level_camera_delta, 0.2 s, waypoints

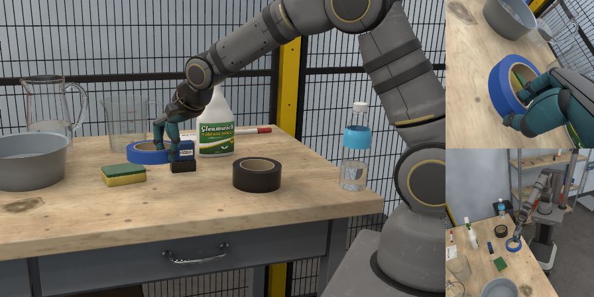R -109 325 953, 0 100 0, -70 0 72, 10, tips 13 27 104, 18 48 105, 7 51 105. Camera 436, 0 31 95, 100 -1 0

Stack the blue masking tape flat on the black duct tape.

R557500522500509500490t505539476i498473484m497484491
